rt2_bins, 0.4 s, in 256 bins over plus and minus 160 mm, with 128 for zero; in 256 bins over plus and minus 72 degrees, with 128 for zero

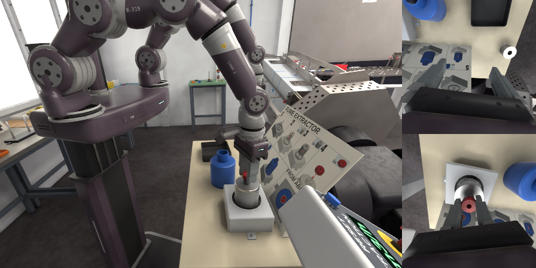R 490 -55 1003, -1 -1 -100, -63 78 0, 30. L 466 269 1095, 0 0 -100, -20 98 0, 94. Base. Camera 523 -534 1348, -31 86 -41, 95 32 -4

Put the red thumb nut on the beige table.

0 128 128 129 129 127 208 255 128 128 128 128 128 128 0 128 128 128
